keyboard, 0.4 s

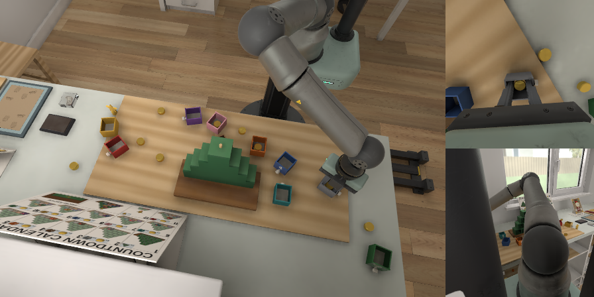R 342 786 280, 0 100 0, 77 0 -64, 27. Base. Camera 819, 2 89 46, 100 -2 0

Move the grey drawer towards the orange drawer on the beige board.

> a13 r17 w36 q11 z3
